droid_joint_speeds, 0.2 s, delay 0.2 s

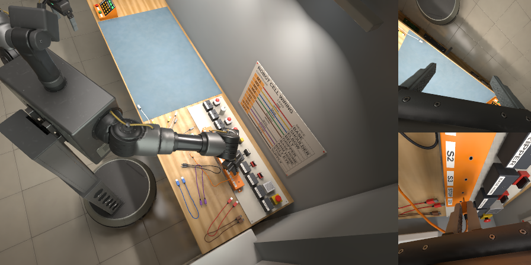R joints 69 49 -126 69 -58 -26 -143, 421 -641 95, -7 -58 -81, 99 -12 0, 11. L joints -15 128 20 129 -67 29 146, 368 436 512, 0 0 -100, 0 100 0, 110. Torso joints 925. Base. Camera -103 -584 1360, 42 18 -89, 59 -80 11

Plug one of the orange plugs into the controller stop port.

[-0.05, -0.03, 0.00, -0.07, 0.05, 0.02, -0.02, 1.00, 0.01, 0.00, 0.00, 0.01, 0.00, 0.00, 0.00, 0.00, 0.000, 0.000, 0.000, 0.00]
